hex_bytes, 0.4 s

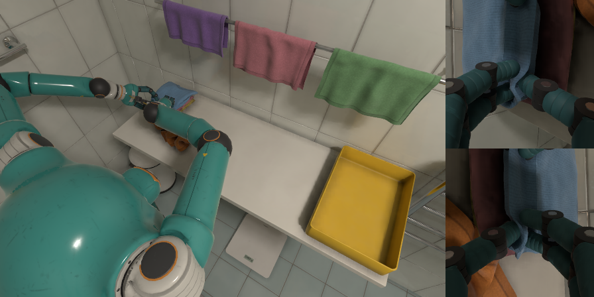R -249 742 795, -2 62 78, 37 -72 58, 0, tips 0 -7 144, 12 8 146, -12 9 146. L -319 740 840, 62 65 44, -36 73 -58, 0, tips 0 7 143, 12 -8 145, -12 -10 146. Base. Camera 1667, -2 79 61, 100 2 0

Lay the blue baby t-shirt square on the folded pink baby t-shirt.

8097D27FC800800800FFF8008008008008008008008008007F382D7F37F8801827FFF800800800800800800800800800800800800
